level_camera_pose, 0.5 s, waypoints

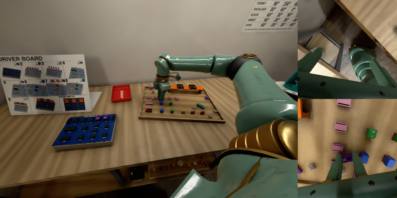R 71 380 465, 0 100 0, 33 0 -94, 23. L -491 177 -37, 0 100 0, 79 0 61, 110. Base. Head -38 40. Camera 413, 0 64 77, 100 0 0
R518595366500600500533500406023 L377544241500600500579500561110 B500500500 E500500

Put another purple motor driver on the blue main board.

R517586366500600500536500407000
